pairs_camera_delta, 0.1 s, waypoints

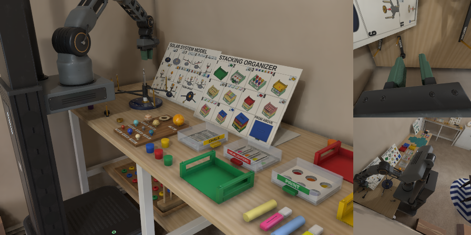R -164 -335 1758, 2 93 36, -65 29 -70, 28. Base. Camera 1285, -2 -93 -37

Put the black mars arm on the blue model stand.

position x=-5 y=+37 z=+89 rotation rx=+0.6 ry=+0.5 rz=+0.2 grip=-1 | base forward=+0 left=+0 turn_left=+0.0
